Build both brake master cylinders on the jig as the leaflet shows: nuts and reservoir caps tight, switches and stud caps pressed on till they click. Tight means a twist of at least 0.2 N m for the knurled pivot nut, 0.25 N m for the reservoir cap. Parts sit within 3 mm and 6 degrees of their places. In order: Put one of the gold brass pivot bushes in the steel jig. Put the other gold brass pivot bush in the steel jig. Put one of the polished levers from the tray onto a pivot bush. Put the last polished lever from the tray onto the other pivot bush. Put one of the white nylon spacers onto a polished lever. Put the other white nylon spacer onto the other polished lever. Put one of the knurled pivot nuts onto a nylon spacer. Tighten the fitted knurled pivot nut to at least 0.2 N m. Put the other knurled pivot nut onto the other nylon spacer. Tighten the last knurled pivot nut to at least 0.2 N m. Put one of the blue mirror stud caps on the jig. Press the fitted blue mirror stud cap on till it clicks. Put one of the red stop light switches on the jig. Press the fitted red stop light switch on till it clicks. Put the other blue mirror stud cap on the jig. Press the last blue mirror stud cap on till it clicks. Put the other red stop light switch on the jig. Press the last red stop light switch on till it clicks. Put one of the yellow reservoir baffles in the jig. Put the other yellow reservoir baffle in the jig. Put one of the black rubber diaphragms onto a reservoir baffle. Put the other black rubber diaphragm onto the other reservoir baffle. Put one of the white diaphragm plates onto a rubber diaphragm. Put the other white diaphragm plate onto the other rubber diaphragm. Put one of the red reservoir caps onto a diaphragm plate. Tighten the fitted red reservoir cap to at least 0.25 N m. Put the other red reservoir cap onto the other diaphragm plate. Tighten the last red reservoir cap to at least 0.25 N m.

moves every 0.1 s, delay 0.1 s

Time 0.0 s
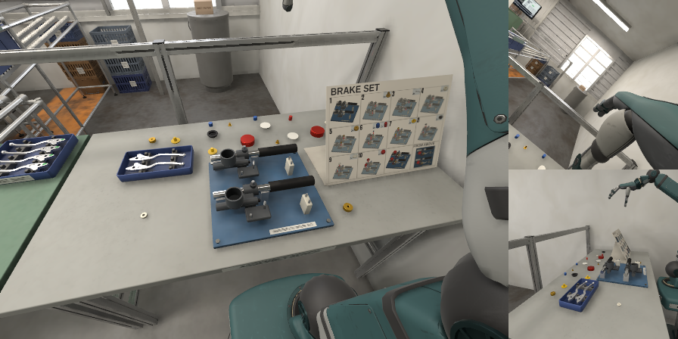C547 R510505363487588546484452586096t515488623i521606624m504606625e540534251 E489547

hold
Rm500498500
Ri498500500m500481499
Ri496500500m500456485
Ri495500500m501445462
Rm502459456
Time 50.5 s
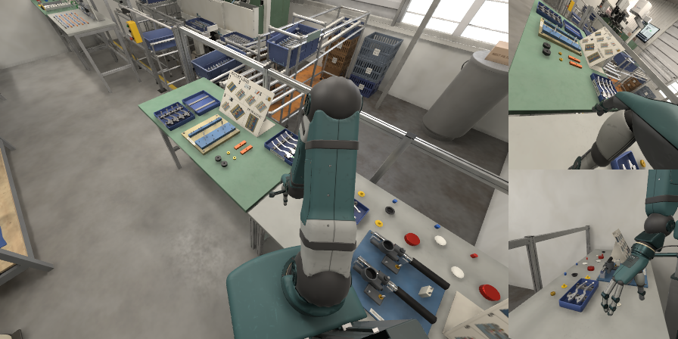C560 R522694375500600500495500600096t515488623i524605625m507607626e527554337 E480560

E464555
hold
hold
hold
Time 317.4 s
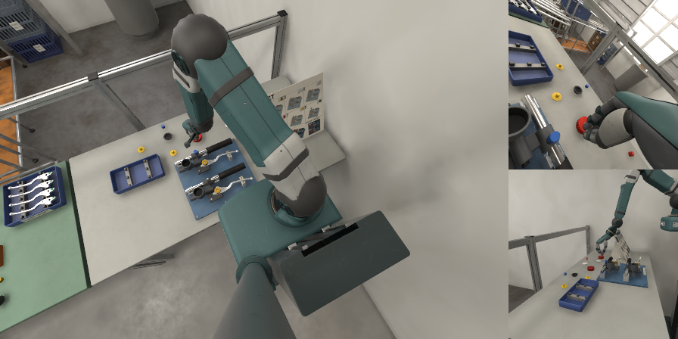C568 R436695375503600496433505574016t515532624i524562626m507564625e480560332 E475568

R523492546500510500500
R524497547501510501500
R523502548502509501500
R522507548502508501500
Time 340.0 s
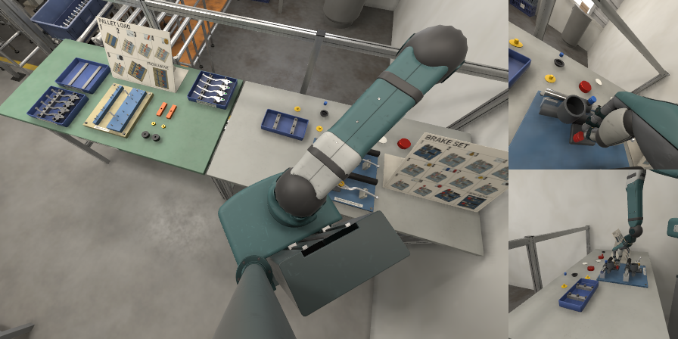C568 R597703352497600497573504568000t515544624i524550625m506551625e577563329 E475568

R500459504i498495498
R495462518501496499500
R490473533504492496500
R489490544504490496500
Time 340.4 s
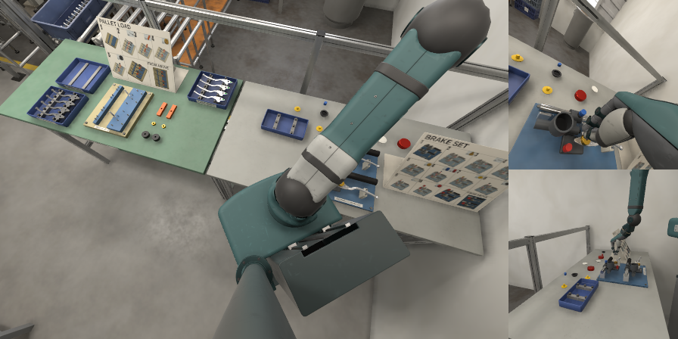C568 R595689362500600500567500574000t515544624i524550625m506551625e567550325 E475568

R492504548502490498500
R496511542500493500500
R498513532499495501500
R499509519
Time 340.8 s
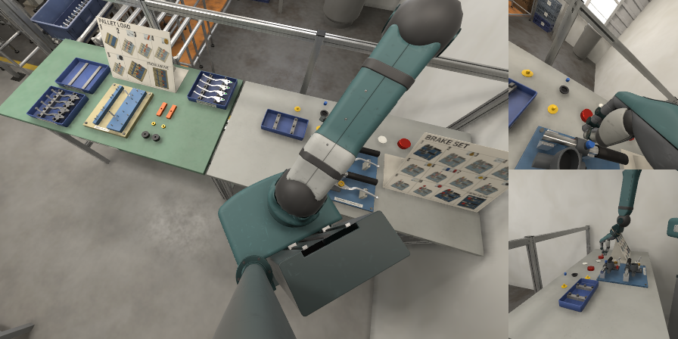C568 R593694377500600499560500580000t515544624i524550625m506551625e565555333 E475568

hold
hold
hold
hold
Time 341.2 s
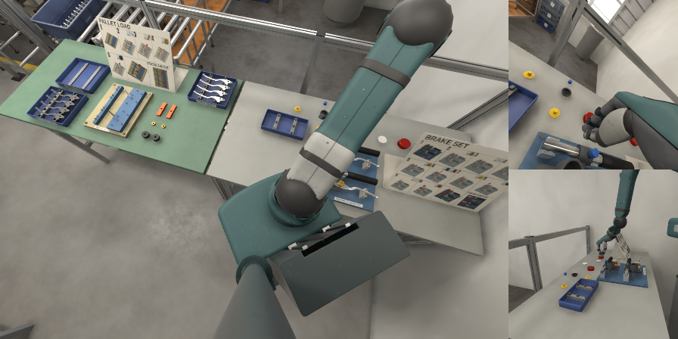C568 R593694378500600500560500580000t515544624i524550625m506551625e565556334 E475568

hold
R499500500
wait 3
B500500504
B500500518
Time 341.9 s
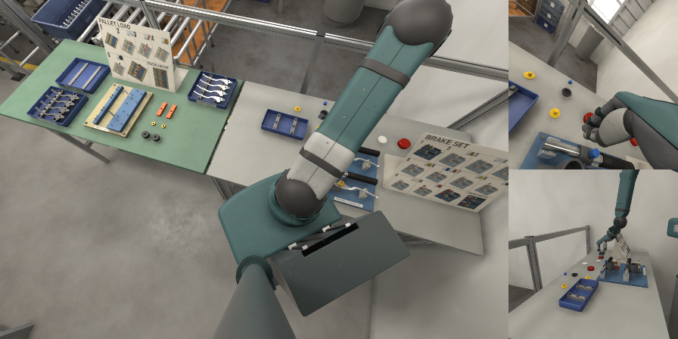C568 R593694378500600500560500580000t515544624i524550625m506551625e565556334 E475568

R499500501500500500500 B500500535
B500500545
R499500500 B500500542
B500500529
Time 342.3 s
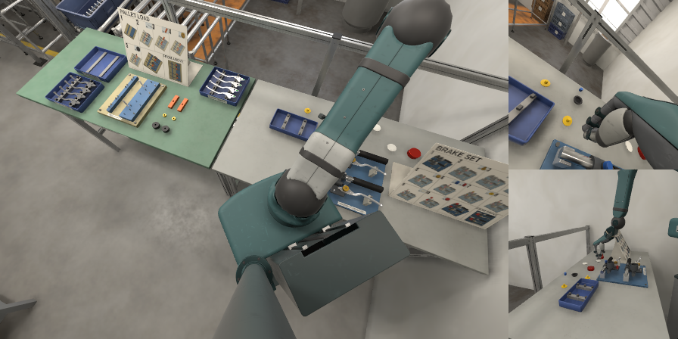C568 R593694378500600500559500580000t515544624i524550625m506551625e565557334 E475568

hold
R501500500
hold
hold
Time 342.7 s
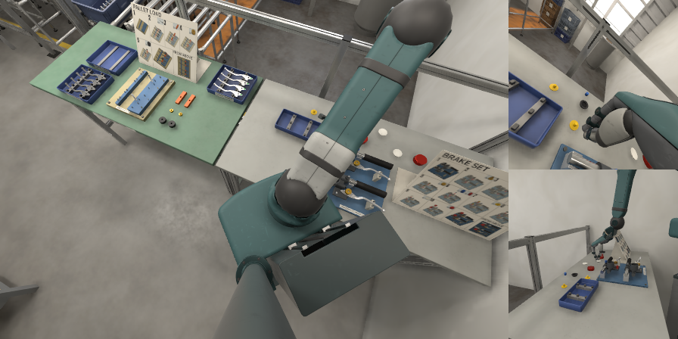C568 R593694378500600500560500580000t515544624i524550625m506551625e565557334 E475568

hold
R506501509t501509497
R514504519499500501500t501503498i500500499m500501499
R522508530t500491500i501510501m500511501
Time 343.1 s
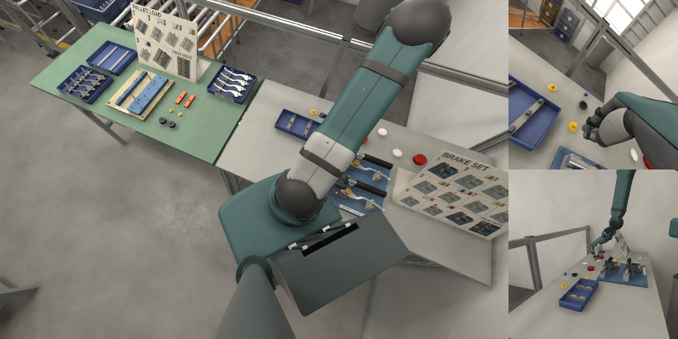C568 R596695382499600499560501580000t515543624i524551625m506551625e566558335 E475568

R528511537t500481500i500517500m500515500
R530511539t500481501i501517500m500517501
R531508539i499512500
R530508540
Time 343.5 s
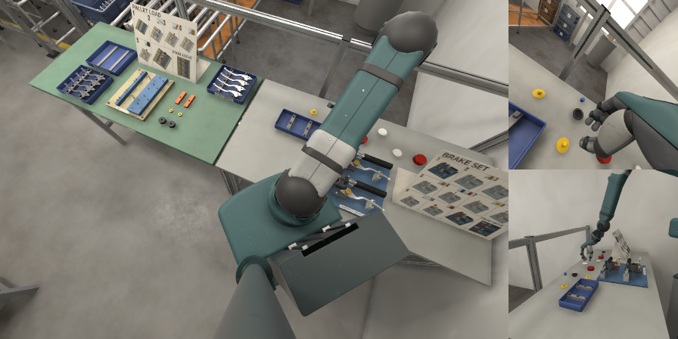C568 R610699400499600498560502580030t515525624i524570626m506570625e570568340 E475568

R529510541500500500500t500498500
R525514542500499500500
R520518542500498500500
R518520541
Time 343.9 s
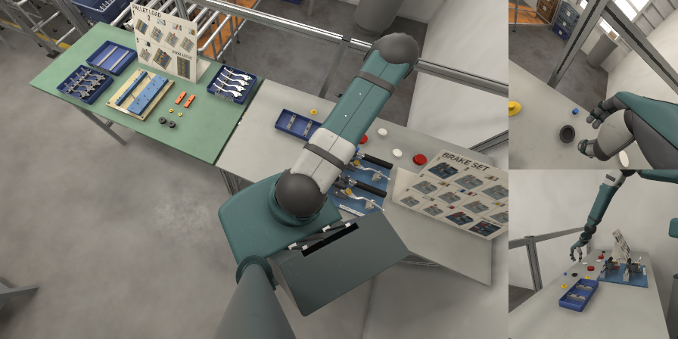C568 R618705416498600497559503581032t515524624i523571626m506571625e573583347 E475568

R519520540502499499500
R518519535502499498500
R515517528502499498500
R510515518
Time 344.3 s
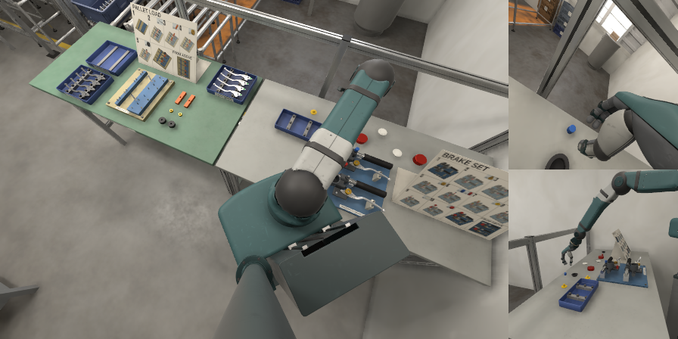C568 R626714431499600498557502582032t515524624i523571626m506571625e574602351 E475568

R505513510502500499500
R502510504
R500506501
R500503500
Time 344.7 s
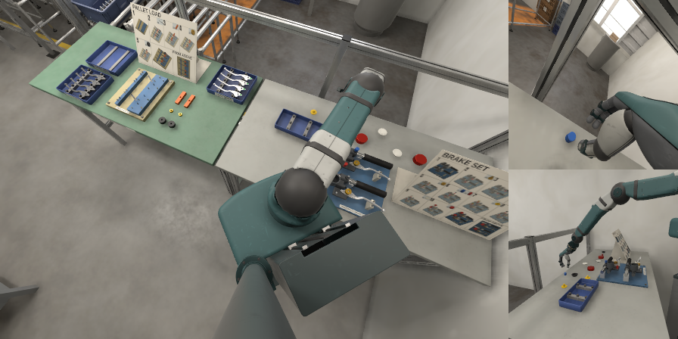C568 R627717433500600500557500582032t515524624i523571626m506571625e575609351 E475568

R500502500
hold
R500500501
R500500501
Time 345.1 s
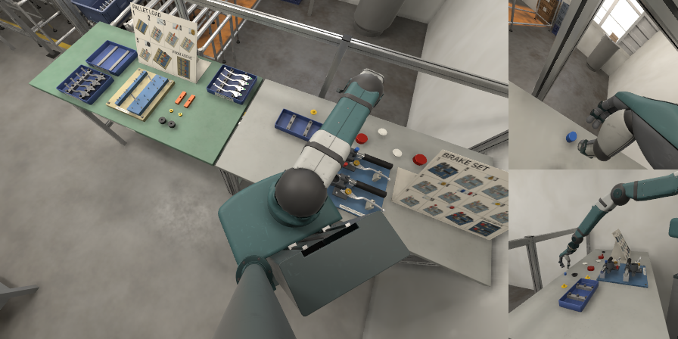C568 R627718433500600500557500582032t515524624i523571626m506571625e575610351 E475568

hold
hold
hold
R496510502500499500500
R492520503
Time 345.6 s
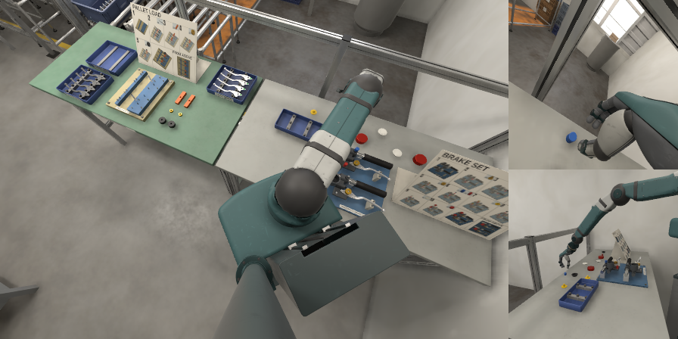C568 R627718434500600500557500582032t515524624i523571626m506571625e574612352 E475568

R493523502500499500500
R497519501
R500515500
R500511500
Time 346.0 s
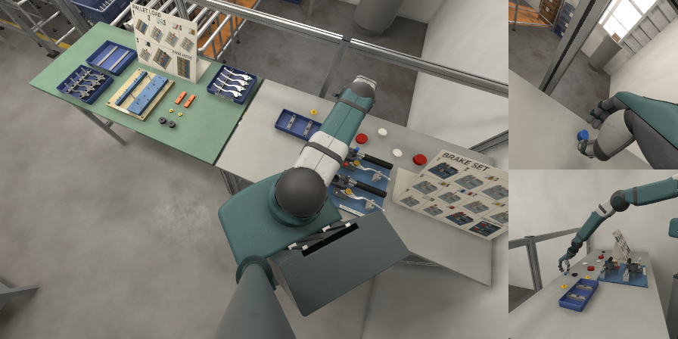C568 R625728434500600500556500583032t515524624i523571626m506571625e573620352 E475568

R500507500
R500504500
hold
R500501500
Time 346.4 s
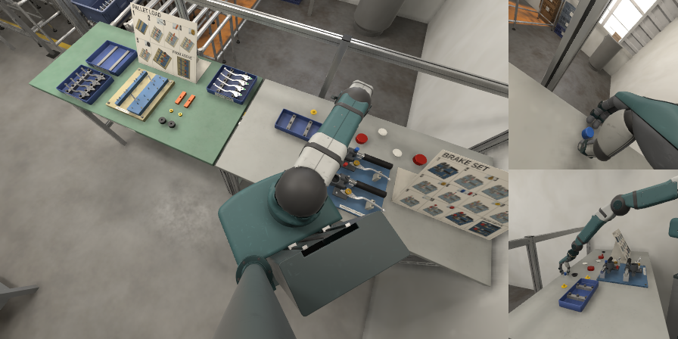C568 R625730434500600500556500583032t515524624i523571626m506571625e573622351 E475568

hold
hold
Rt500505500i500494500m500495500
hold
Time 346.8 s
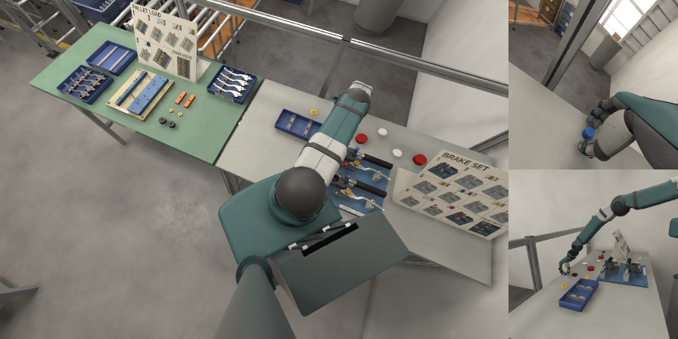C568 R625730434500600500556500583027t515526624i523568626m506568626e573623351 E475568

Rt500505500i500493500m500495500
Rt500504500i500494500m500495500
Rt500504500i500494500m500495500
Ri500493500m500495500
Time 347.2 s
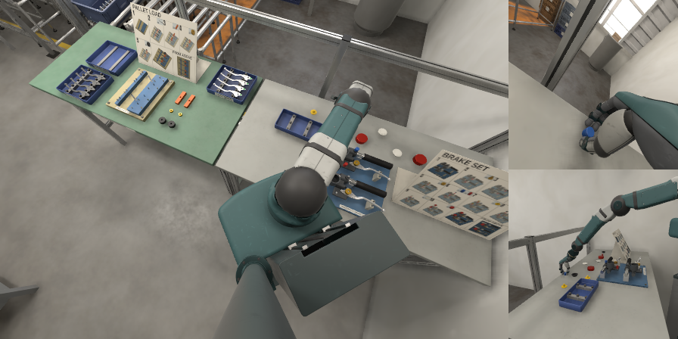C568 R625730434500600500556500583017t515530624i523561626m506563626e573623351 E475568

Rt500504500i500493499m500494499
Rt500502500m500494500
Rt500499500i500499499m500495500
Rt500505499i500497499m500500499
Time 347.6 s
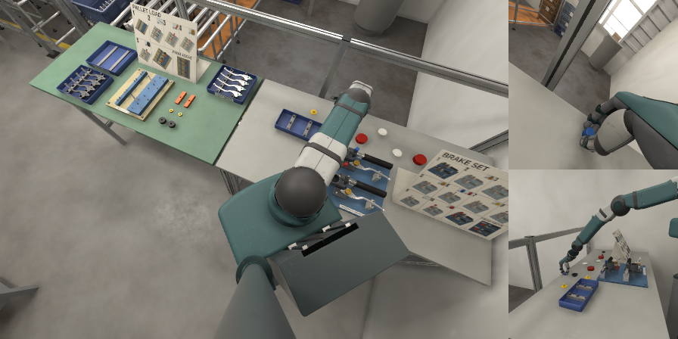C568 R625730435500600500556500583012t515530625i524557626m506557626e573622351 E475568

Rt501508498i499496499m500500498
Rt501507498i499497499m500500499
Rm500498499
R500498500i499496499
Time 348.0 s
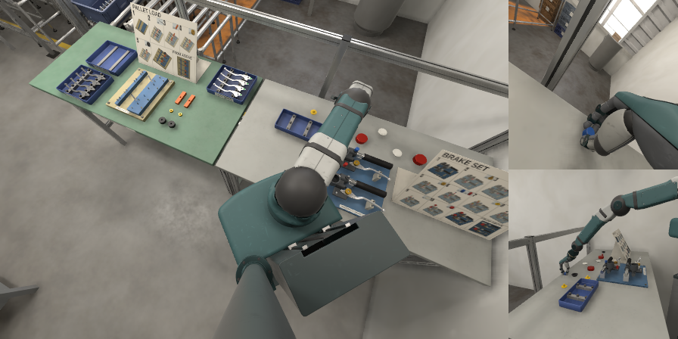C568 R625730434500600500556500583011t515532624i524557626m506559625e573622351 E475568

R500489500t500506499m500497499
R500480497499500501500
R497476481497501502500
R493478463495502503500
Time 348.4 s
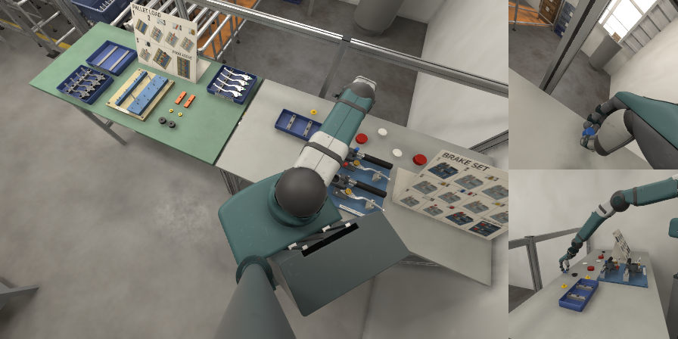C568 R624722429498600497557503582011t515532625i524556626m506558625e574612351 E475568

R491479454495503503500t501507498
R492480452496504503500
R494481452497504503500t501508498i499495499
R495480452497504502500m500497499
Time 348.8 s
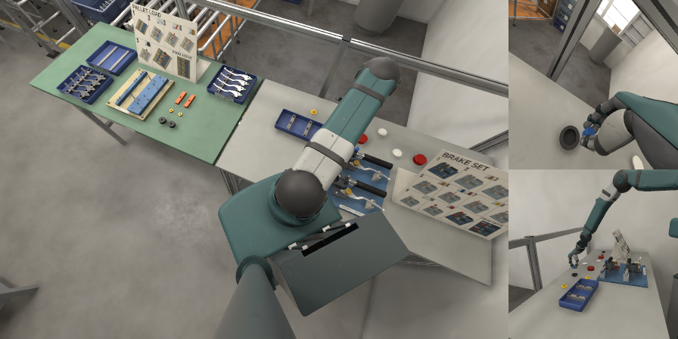C568 R621715412495600494561508579011t515532624i524557626m506559625e576591347 E475568

R496480451497505502500i499495498
R495480451497505503500
R497480452496506503500
R499480452496506503500
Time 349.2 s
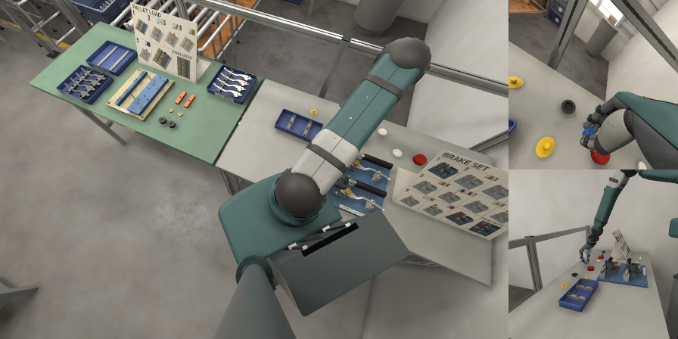C568 R619705389491599490567513573010t515532624i524556626m507559625e577575339 E475568

R501480450496507503500
R502481449497508503500
R501483449498508502500
R498486448498508501500
